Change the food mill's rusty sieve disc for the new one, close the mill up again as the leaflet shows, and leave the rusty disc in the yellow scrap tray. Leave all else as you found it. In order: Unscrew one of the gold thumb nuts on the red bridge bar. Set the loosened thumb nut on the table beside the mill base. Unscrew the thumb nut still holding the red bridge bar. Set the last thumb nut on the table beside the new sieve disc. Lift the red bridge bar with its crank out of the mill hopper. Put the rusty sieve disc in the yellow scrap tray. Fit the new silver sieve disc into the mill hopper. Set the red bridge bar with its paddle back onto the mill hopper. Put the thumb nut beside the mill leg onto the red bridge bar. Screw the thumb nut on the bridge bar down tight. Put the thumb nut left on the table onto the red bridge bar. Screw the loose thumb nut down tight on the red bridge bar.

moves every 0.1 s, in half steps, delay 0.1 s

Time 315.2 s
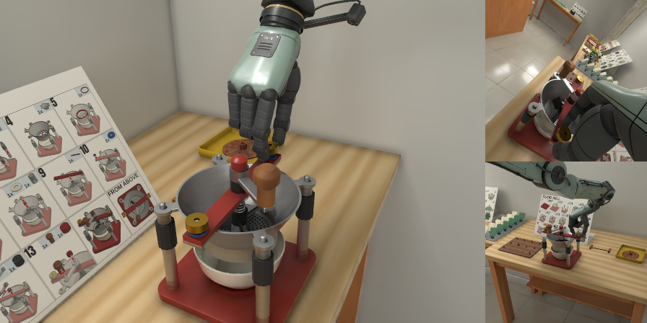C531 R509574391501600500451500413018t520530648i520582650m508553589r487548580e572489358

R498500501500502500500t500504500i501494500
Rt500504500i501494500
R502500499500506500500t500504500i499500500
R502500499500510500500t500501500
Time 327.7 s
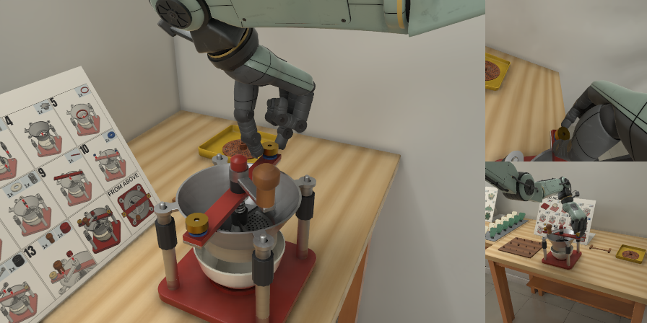C531 R509574390500600500584500554013t520533649i521576650m508554576r486552567e559502329

R500500500498448501500t499497500i499504500
R499500498501440502500t500495500i499506500m500498504r500498504
R499500498501434502500t500497500m500497505r500499506
R500500500501428502500m500499509r500499506
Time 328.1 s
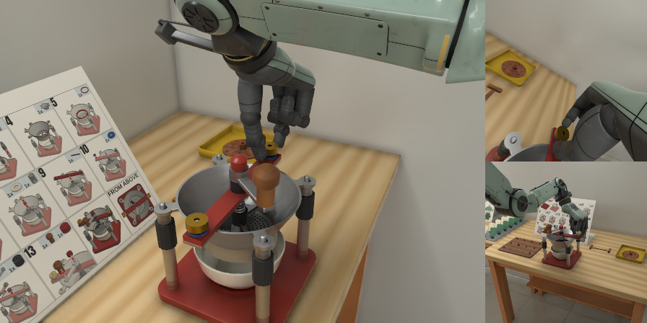C531 R509574390500600499559501581017t519531649i520580650m508553577r486551568e570515323

R501500502501426502500m500500507r500499507
R500500500501426502500m500500505r500499506
R500500500501426502500i500499500m500500503r500499505
R501502502500428503500m500500503
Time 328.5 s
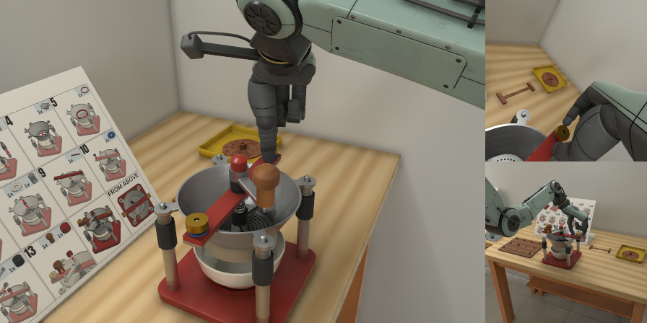C531 R509574390501600499507501600019t520530649i520583650m508552586r487549577e584526317

R501500502500432503500
R498500501500436503500m500501502
R498500501500438503500
R500500503500440503500m500501501
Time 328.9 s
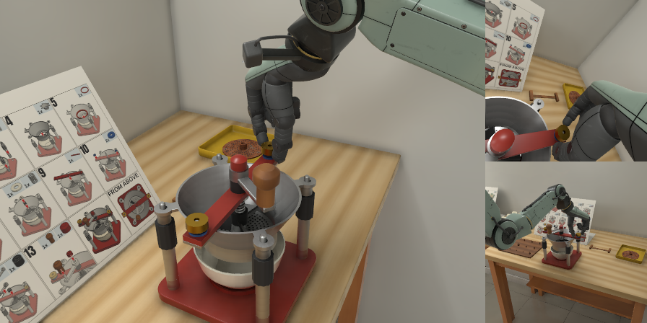C531 R509574390501600499456501590018t520530649i520583650m508552588r487549580e595531316

R500498503498440501500
R501500502498440501500
R500500503498440501500
R500500503498440501500
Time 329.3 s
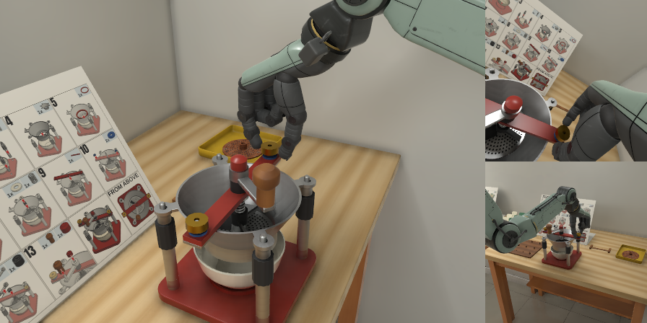C531 R509574390501600500420501560019t520530649i520582650m508552589r487549580e598531319

R498498501498438501500
R500498500498436501500
R498498501498434501500
R498498501498432501500
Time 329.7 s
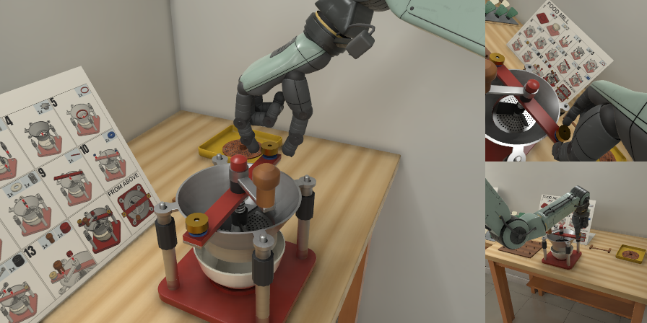C531 R509574391501600500401501517019t520530649i520582650m508552589r487549580e596527327

R498498501498430501500
R500498503497428500500
R500498500497430500500
R500496500498440501500
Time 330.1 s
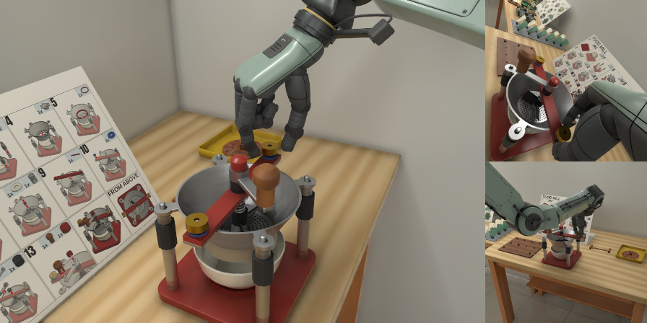C531 R509575391501600501407501463019t520530649i520582650m508552589r487549580e589518340

R500498500500448500500
R501498502499450498500
R500498500499458498500
R498498501500468500500
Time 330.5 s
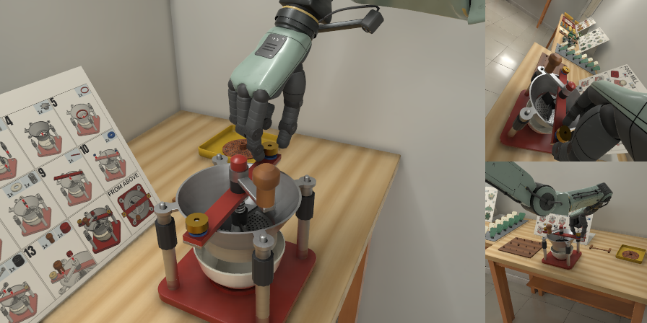C531 R509575391500600501431501428019t520530649i520582650m508552589r487549580e580505351

R500498500499472498500
R499496498499476498500
hold
R500500500500496500500
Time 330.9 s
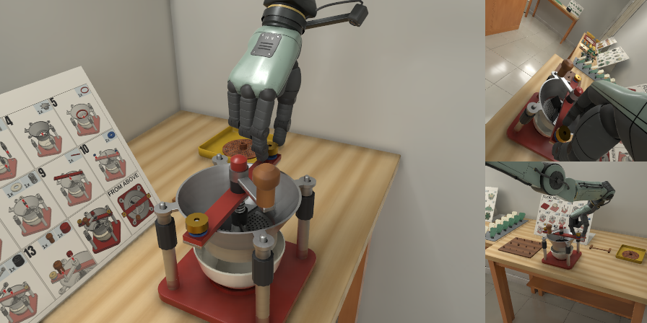C531 R509574391500600500449500414019t520530649i520582650m508552589r487549580e572490358

hold
hold
R500500500500502500500t500502500i500497500
Rt500505500i501494500
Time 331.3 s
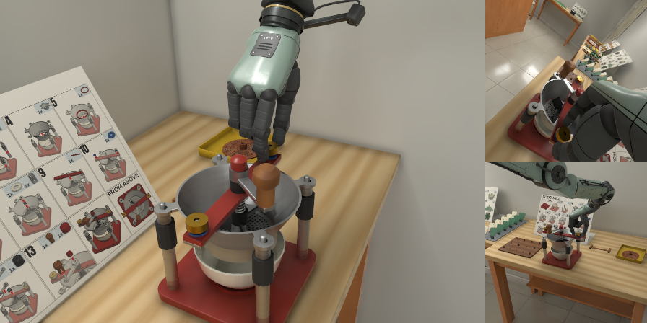C531 R509574391500600500451500413019t520530649i520582650m508552589r487549580e571488359

R500500500500502500500t500505500i501494500
Rt500505500i501494500
R502500499500504500500t500504500i500498500
R500500500500510500500t500501500i500497499
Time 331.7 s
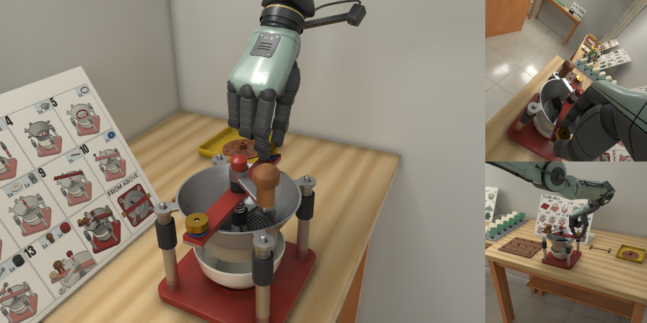C531 R508574391500600500450500414011t520534649i521577651m508552589r487549580e572490358

R501500502500520500500t500506498i500491497m500500499r500500499
R501500502500530500500t501511497i502486496m500500496r500500496
R500500500500538500500t501514496i502483495
R500500500500546500500m500500496r500500496
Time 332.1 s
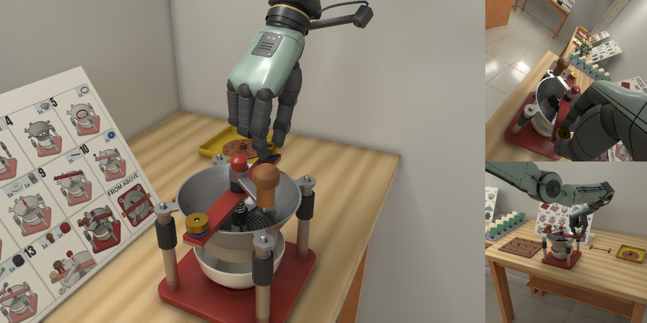C531 R509574391501600500438500422009t519536648i521576650m508553588r487549578e577500353

R501500502501550502500t502514496m500500496r500500497
R501500502501554502500t503514496m500500496r500500497
R501500502500564500500m500500496r500501497
R501500502500570500500m500500496r500501497
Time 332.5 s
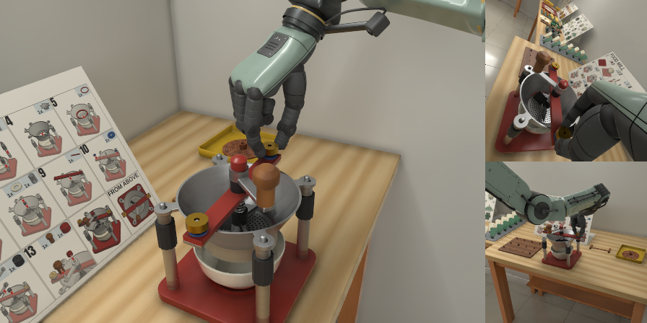C531 R509574391501600500413500451008t518536648i521575650m508553583r487549573e586514343

R501500502502572499500
R501500502502572499500m500500497r500501497
R501500502501570502500m500501497r500501497
R501500502501566502500
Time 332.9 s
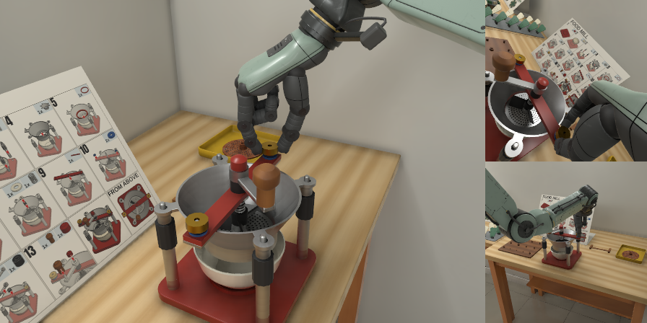C531 R509574391501600499400501504008t519537648i521575650m508553579r487550570e595525330

R503500500502564499500
R501502502502562499500
R500502500502560499500
R502500499502562499500
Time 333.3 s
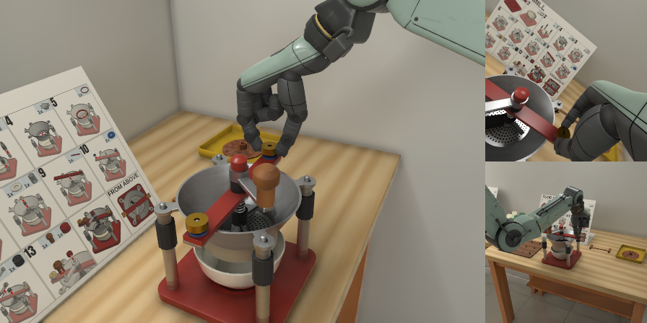C531 R509574391500600499414501551009t520536648i521575650m508554576r487551568e598530321

R502500499502562499500
R502502499502560499500
R502500499502562499500
R502500499499562498500
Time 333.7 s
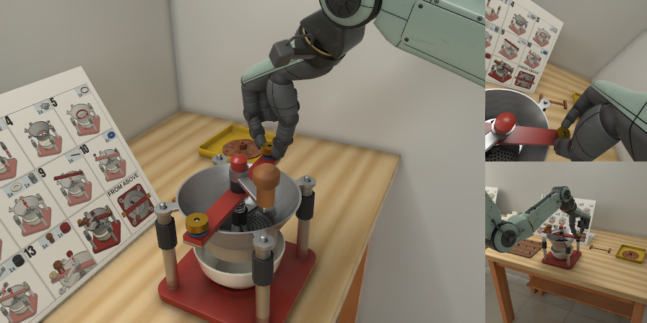C531 R509574391500600499447500585009t520536648i521575650m508554576r487551568e596531316

R502500499499564498500
R502502499500568497500
R502500499500570497500
R502500499499574498500
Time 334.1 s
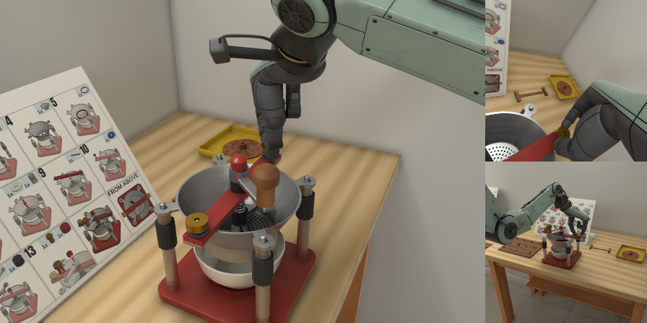C531 R509574391500600499494501600009t520536648i521575650m508554576r487551568e588528316

R502502499500576500500
R502500499500572500500
R502500499499568498500
R500500500499564498500
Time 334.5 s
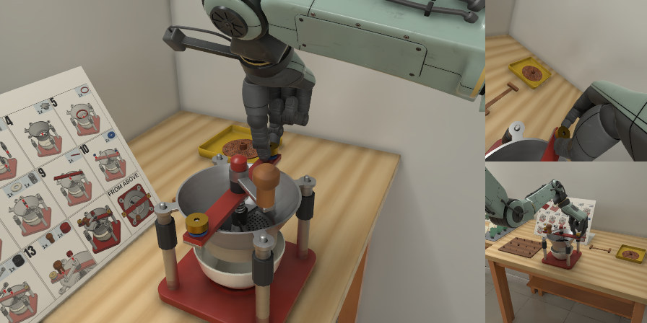C531 R509574391498600500549501587009t520536648i521575650m508554576r487551568e574518321

R499502498499556498500
R499500498499546498500
R502500499499526498500
hold
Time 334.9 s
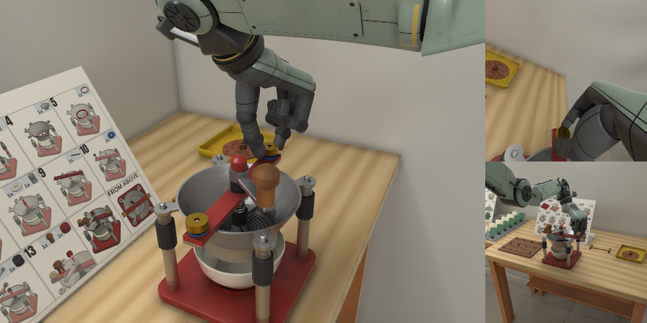C531 R508574391499600500581500558009t520536648i521575650m508554576r487551568e561504328

hold
hold
Rt501510497i502489497r500501500
Rt500503499i501497499r500501500
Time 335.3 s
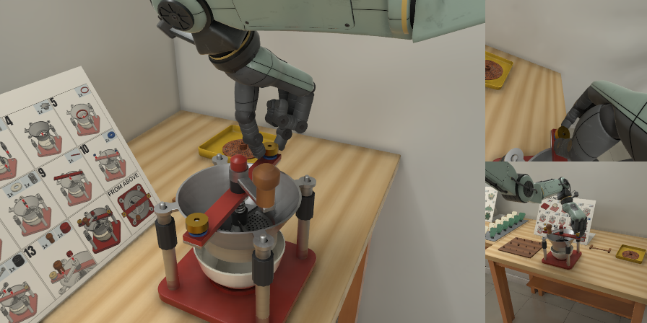C531 R508574390500600500583500555009t520536648i521575650m508554576r487551568e559502329

R500502500500494500500t499500500i500501500r500499500
R502502499500488500500t500499500r500499500
R502500499500476500500i499501500
R500500500500460500500t500499500
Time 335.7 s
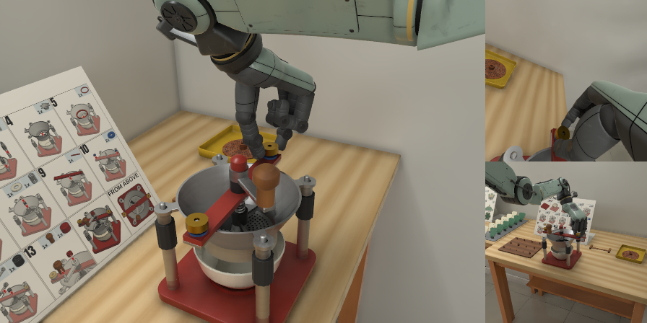C531 R509575390500600500579500561012t520534648i521576650m508554576r487551568e561504328

R500500500500446500500t500497500i500503500
R500500500500440503500t499495500i499506500m500500502r500499504
R500498500500434503500i499506499m500501505r500499506
R501498502501426502500t500499500i500503500m500499505r500499507
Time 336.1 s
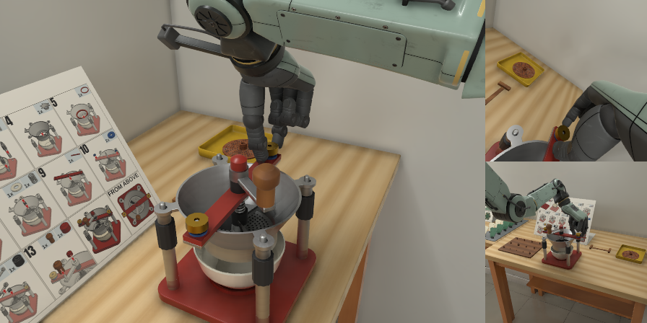C531 R509575390500600499548501588018t519530648i520581650m508554577r487550570e572516322

R500500500501424502500m500499508r500499507
R500500500501426502500i500499500m500499505r500499505
R501500502501428502500m499501504r500499504
R500500500501430502500m500500503r500500502
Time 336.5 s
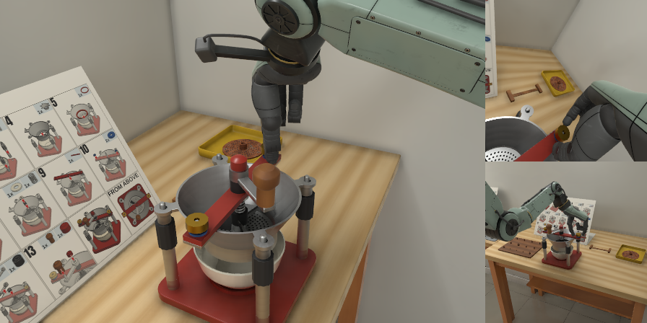C531 R509574390501600499493501600019t520530648i520583650m508553585r487548578e586527316

R498500501500434503500m500500503
R500500503498438501500
R501500502498438501500m500500502
R498498501500438503500
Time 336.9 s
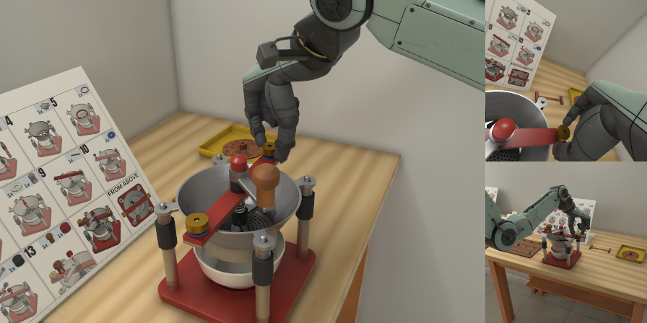C531 R509575390502600499445501584018t520530648i520583650m508553588r487548580e595531316

R498500501500440503500
R500500500498440501500
R501500502498438501500
R500500503498438501500
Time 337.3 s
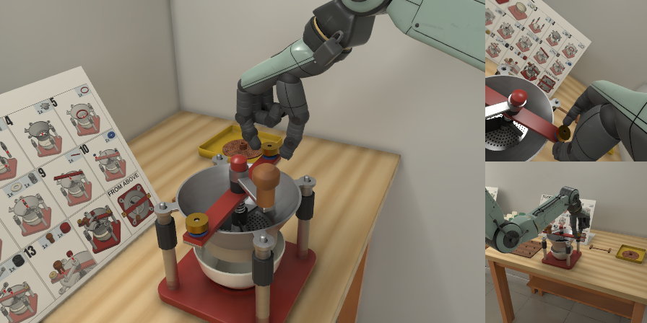C531 R509575390501600500413501550018t520530648i520583650m508553589r487548580e598531320

R500500503498438501500
R498500501497434500500
R500500500497430500500
R500498500497430500500
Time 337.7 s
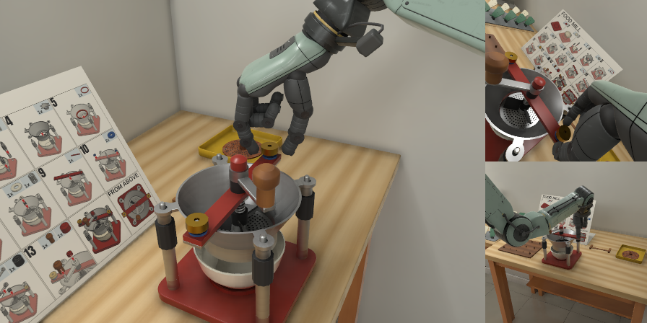C531 R509575391501600501400501502018t520530648i520583650m508553589r487548580e596527329

R500498503497428500500
R498498501497428500500
R500498500497436500500
R500498500497446500500
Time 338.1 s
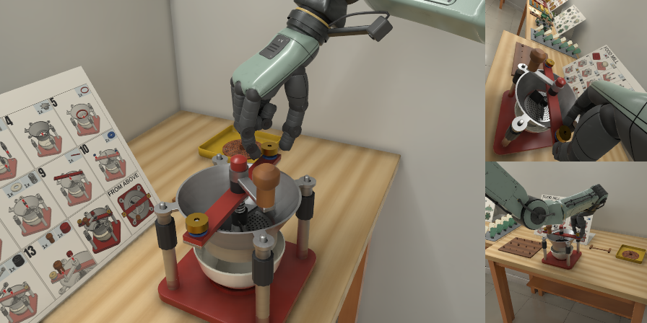C531 R509575391501600501414501449018t520530648i520583650m508553589r487548580e587516342

R500498500499452498500
R500498500500458500500
R500496500500466500500
R500498500499472498500
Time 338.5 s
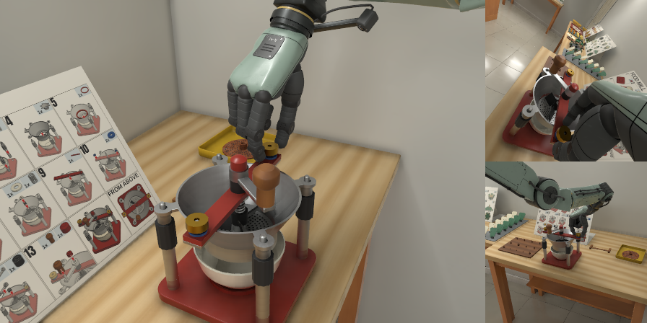C531 R509575391500600501437501423018t520530648i520583650m508553589r487548580e579503352

R498498501499474498500
R500498500500482500500
R500498500500492500500
R502500499
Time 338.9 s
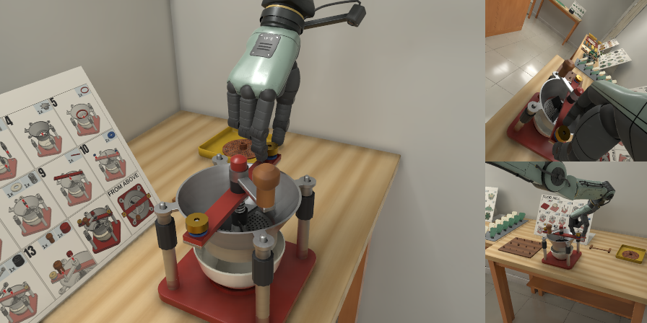C531 R509575391500600500450500413018t520530648i520583650m508553589r487548580e572490358

hold
Ri500501500
Rt500503500i500497500
Rt500504500i500496500
R500500500500502500500t500504500
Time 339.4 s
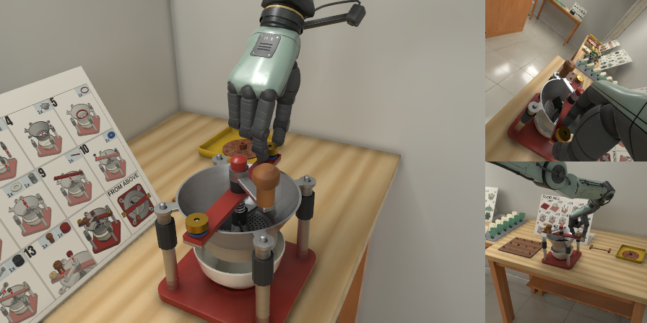C531 R509575391500600500451500413018t520531648i520583650m508553589r487548580e571488359

Rt500504500i501496500
R500500500500504500500t500503500i501496500
R500500500500506500500t499500500i501496500
R502500499500514500500t500502499i500498499
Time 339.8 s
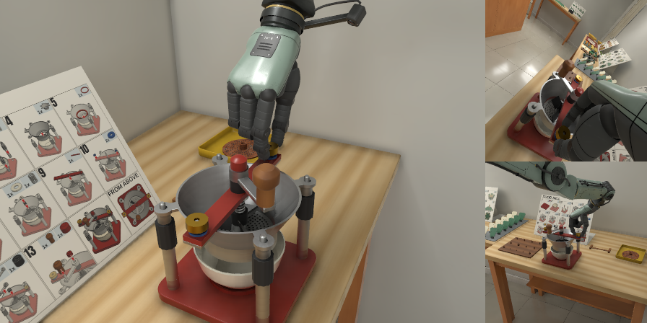C531 R508574391500600500449500414011t520535649i521578650m508553589r487548580e572490358

R500500500500526500500t501508498i501493498m500500497r500500497
R502502499500532500500t502514496i501488496m500499496r500500496
R503500500501538502500t502515496i502487496
R503500500500546500500i502487496m500500496r500500497
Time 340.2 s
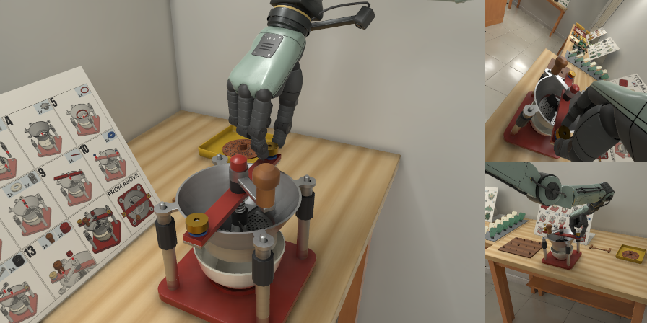C531 R509575391501600500435501424010t519536648i521577650m508553587r487548577e578501353

R500498500500552500500m500500496r500500497
R500500500500558500500t502513497m500500496r500500497
R500500500501566502500m500500496r500501497
R502500499501572502500m500500496r500501497
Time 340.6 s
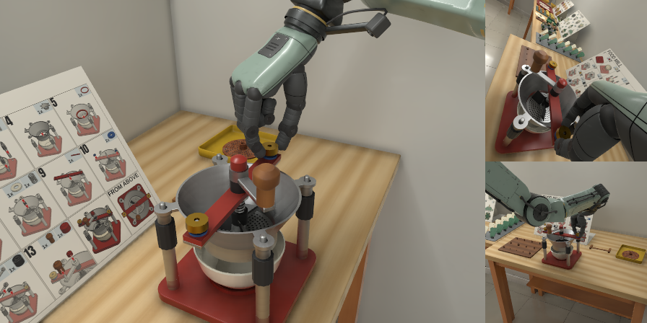C531 R509575391501600500411501455009t519537648i522576649m508552582r487548573e587515343

R502500499500572500500
R500500500500568500500m500501497r500501497
R500500500502566499500
R500500500502564499500
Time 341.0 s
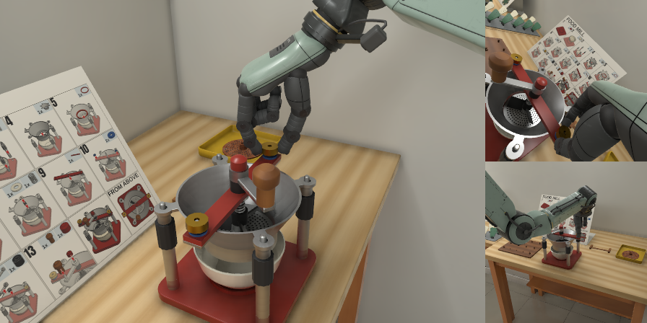C531 R509575391501600499400501508008t519537648i522577650m508553578r487550570e596526329

R500500500503564500500t502512496i501486496m500501499r500501498
R500500500501562502500
R501500502500560500500
R501500502502562499500
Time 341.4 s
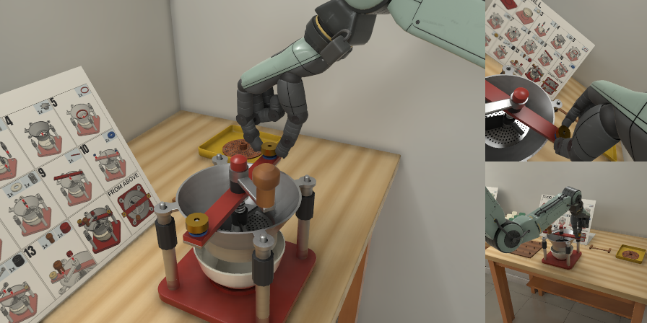C531 R509575390500600499416501554009t520537648i521577649m508554576r487551567e598531320

R500500500502562499500
R502500499500560500500
R500500500500562500500
R500500500500564497500
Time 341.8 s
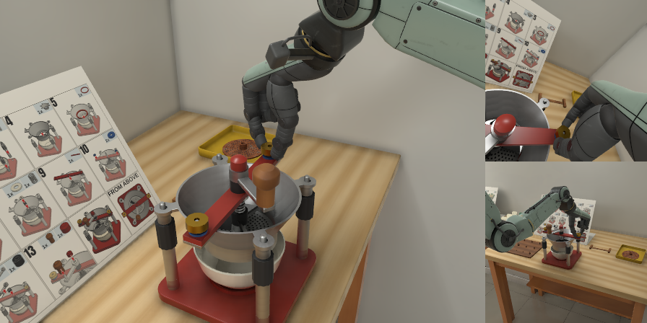C531 R509575390500600499450501586009t521537648i521576649m508554576r487551567e596531316

R500500500500564497500
R501500502502568499500
R501500502500572500500
R500500500499574498500
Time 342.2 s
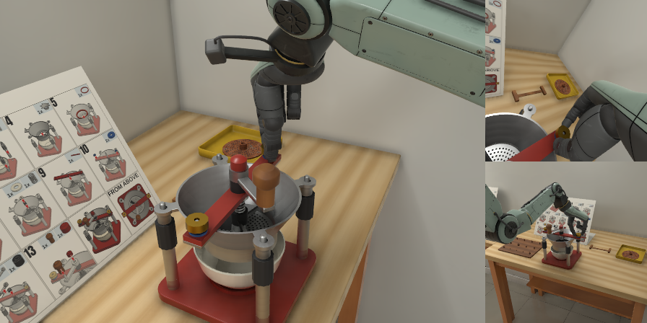C531 R509575390500600499498501600010t521536648i521576649m508554576r487551567e587527316

R500498500499576498500
R500498500500572497500
R500498500500566497500t499514497i502488497r500501500
R500498500500560500500
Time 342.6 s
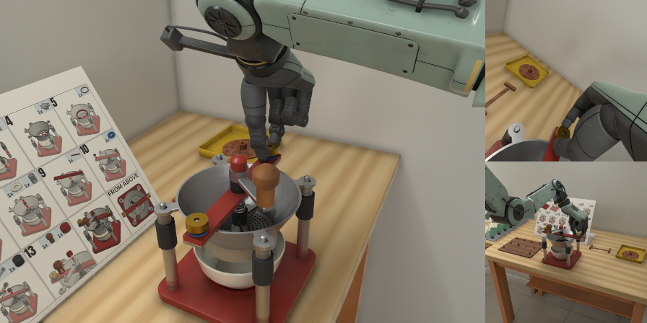C531 R508575390499600500553501585010t521536648i521576649m508554576r487551567e572517321

R501498502498554501500
R503500500499542498500
R503500500499520498500
R502498499
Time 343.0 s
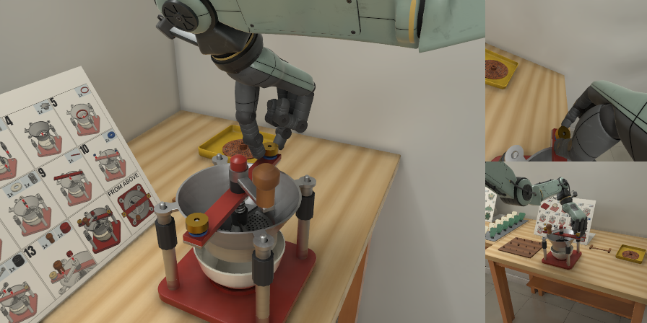C531 R508575391499600500582500557010t520536649i521576650m508554576r487552567e560503328

hold
hold
Rt501508498i501493498
R502500499500498500500t500501500i500499500
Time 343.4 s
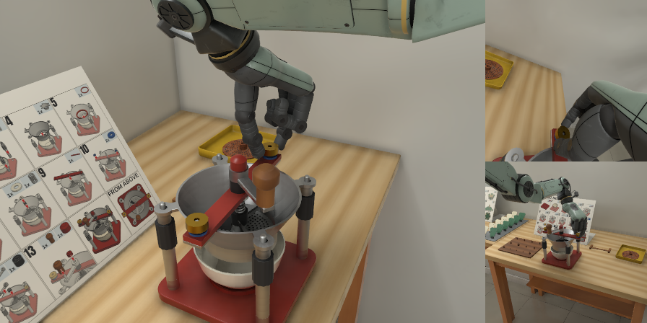C531 R508574390499600500583501555010t520536649i521576650m508554576r487552567e560502329

R503500500500494500500t500499500i500501500
R503500500500488500500
R502500499500476500500t499500500i500501500
R499500498500460500500t499500500i500502500
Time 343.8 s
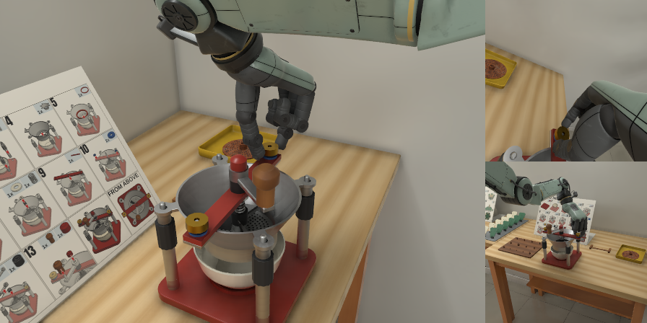C531 R509574390500600499579501561013t520533649i521577650m508554576r487552567e561504328

R500502500500446500500t499497500i499504500
R500502500501438502500t500497500m500500501r500500501
R500500500501432502500m500499506r500498505
R500500500501426502500i500501500m500498509r500498506
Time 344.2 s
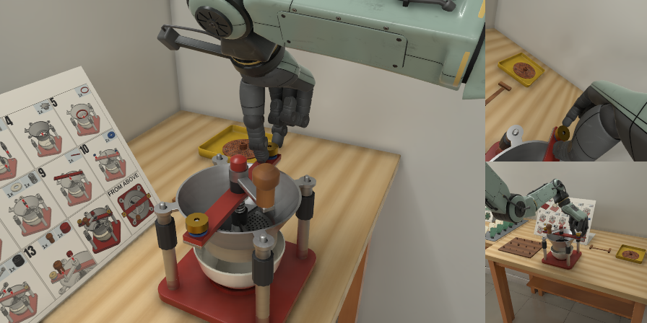C531 R509575390500600499547501588017t519531649i520581650m508554577r487552568e572517322

R500500500501422502500i500501500m500498509r500499506
R500500500500424503500t500499500m500498505r500499506
R501500502498428501500m499500503r500499506
R501500502501432502500m499500503r500498505
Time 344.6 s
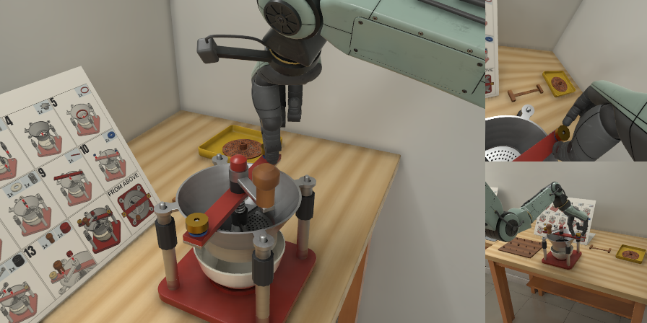C531 R509575390501600499491501600017t519530649i520582650m508551586r487550576e587527316

R500498500500436503500
R500500500500438503500m500501502
R500500500500438503500
R500498503498438501500
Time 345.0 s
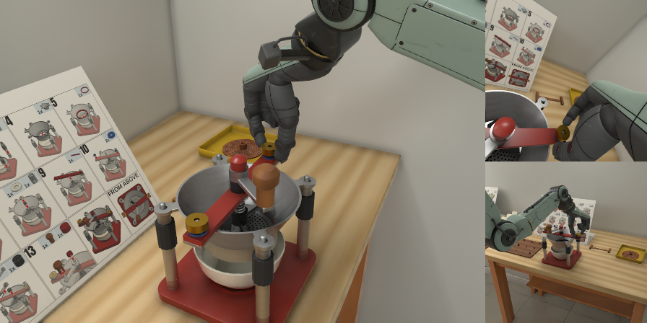C531 R509575390501600500444501583018t519530649i520582650m508552589r487548580e596531316

R500500503498438501500
R498500501498438501500
R500500500498438501500
R500500500498438501500
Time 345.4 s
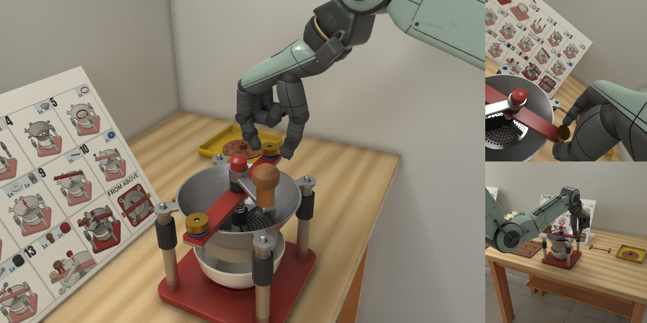C531 R509574391502600500412501548018t519530649i520582650m508552589r487548580e598531320

R500500500498438501500
R500498503498436501500
R498500501497432500500
R498500501497428500500
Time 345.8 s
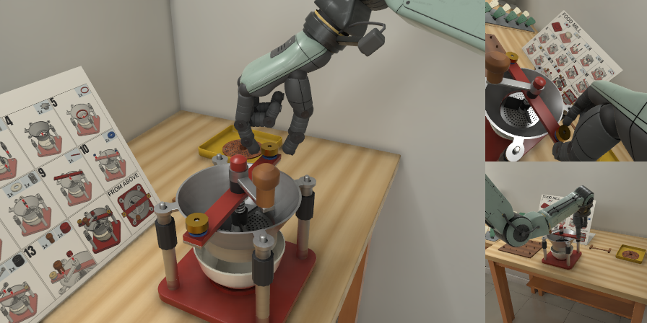C531 R509575391501600501400501501018t519530649i520582650m508552589r487548580e596527329

R498498501497428500500
R498498501497428500500
R501498502497436500500
R501496502497446500500
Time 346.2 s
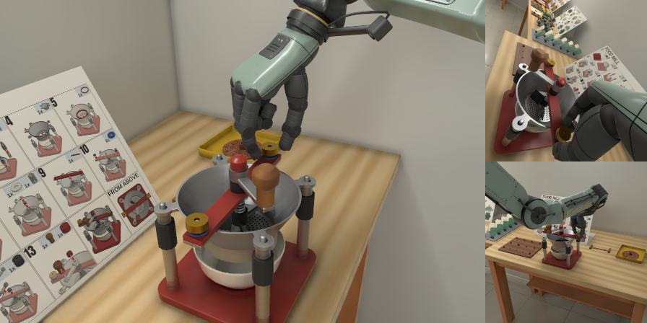C531 R509575391501600501414501448018t519530649i520582650m508552589r487548580e587516342

R500496500499452498500
R498498501499458498500
R498498501500466500500
R500498500500472500500
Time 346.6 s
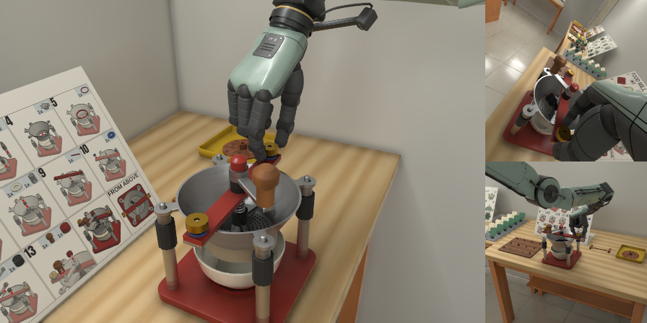C531 R509575391500600501438501422018t519530649i520582650m508552589r487548580e578502353

R500498497500476500500
R499498498500484500500
R500498500
hold
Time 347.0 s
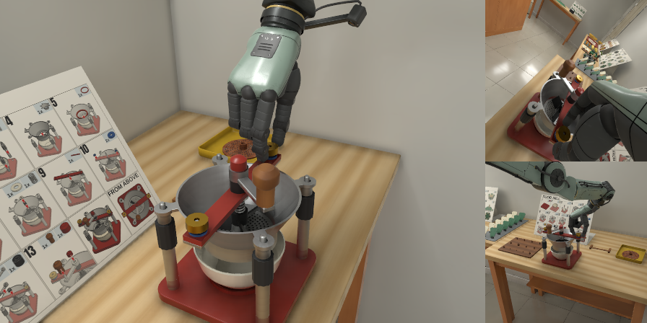C531 R508574391500600501450501413018t519530649i520582650m508552589r487548580e572491358

hold
Rt500502500
Rt500505500i500497500
Rt500506500i500496500
R500500500500502500500t500506500i500496500
